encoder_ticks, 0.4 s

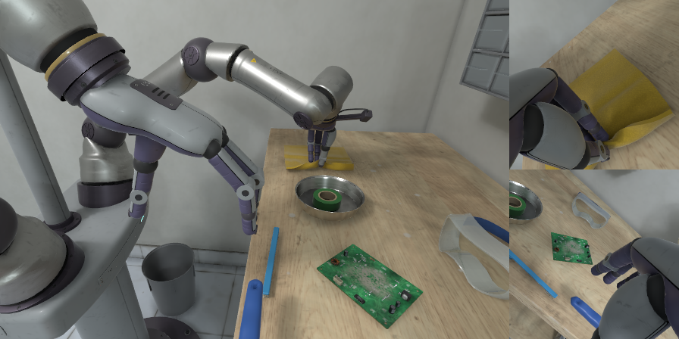R joints -17 -12 129 -43 39 37, 382 -278 188, 0 0 -100, 100 2 0, 106, tips 16 -12 136, 28 115 137, 6 116 138, -18 116 134. L joints -23 59 63 -53 86 123, 637 161 32, -1 0 -100, -13 -99 0, 0, tips 16 -41 138, 23 -58 139, 5 -56 139, -12 -53 134. Camera 453 -533 372, 0 88 -47, 100 0 0
1859,1906,3514,1562,2486,2468,106,16,-12,136,28,115,137,6,116,138,-18,116,134,1787,2719,2767,1445,3024,3446,0,16,-41,138,23,-58,139,5,-56,139,-12,-53,134

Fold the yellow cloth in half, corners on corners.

1859,1906,3514,1562,2486,2468,106,16,-12,136,28,115,137,6,116,138,-18,116,134,1786,2723,2774,1446,3017,3455,0,19,-69,126,21,-42,132,5,-49,134,-12,-56,134
